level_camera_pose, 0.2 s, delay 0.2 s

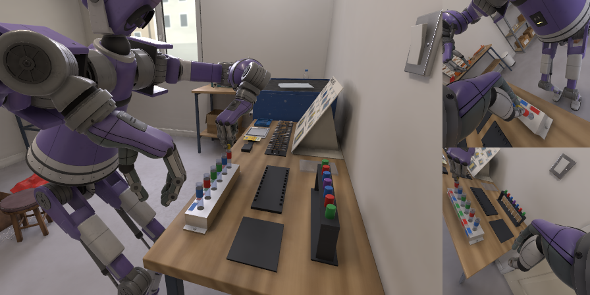R -110 206 332, 0 100 0, 98 0 19, 19, tips 15 30 125, 21 64 125, 4 64 125, -12 64 122. L 16 270 706, 0 100 0, 76 0 66, 0, tips 16 -36 124, 16 -56 125, 7 -45 62, -10 -43 56. Base. Camera 1190, -1 37 93, 100 2 0
R472552333500600500598500519019t500500500i500500500m500500500r500500500 L504568426500600500576500566000t500500500i500500500m500500500r500500500 B500500500

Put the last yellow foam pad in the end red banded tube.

L504568426500600499573501569003t500502500i500499500m500501501
